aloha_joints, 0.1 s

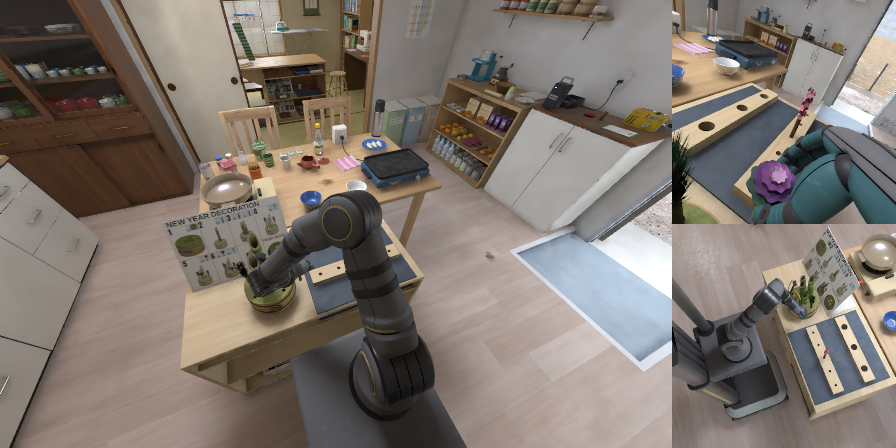R joints 4 41 43 121 97 -71 9, 437 101 177, 43 4 -90, 8 -100 0, 38, tips 13 13 104, 18 66 105, 3 62 105. Torso joints 596. Base. Camera 14 130 847, 63 -25 -73, -36 -93 0
[0.070, 0.722, 0.747, 2.106, 1.688, -1.246, 0.149, 0.48, 0.013, 0.013, 0.104, 0.018, 0.066, 0.105, 0.003, 0.062, 0.105, 0.596, 0.000, 0.000, 0.000]

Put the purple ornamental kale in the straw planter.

[-0.052, 0.785, 0.784, 1.985, 1.770, -1.345, 0.140, 0.30, 0.013, 0.022, 0.103, 0.018, 0.059, 0.105, 0.003, 0.060, 0.105, 0.596, 0.000, 0.000, 0.000]
